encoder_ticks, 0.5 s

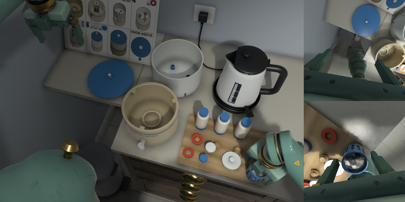R joints 84 90 -94 121 -125 91 -126, 337 -433 55, 0 0 -100, -77 -64 0, 80. L joints 122 23 -97 59 159 -134 87, 560 189 352, 0 0 -100, 0 -100 0, 110. Torso joints 363. Camera 60 -184 919, 49 12 -86, 14 -99 -6
3003,3076,980,3422,624,3084,618,80,3442,2305,947,2719,3859,524,3041,110,363

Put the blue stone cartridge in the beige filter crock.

3003,3077,981,3422,624,3086,617,42,3441,2305,947,2719,3859,524,3041,110,363
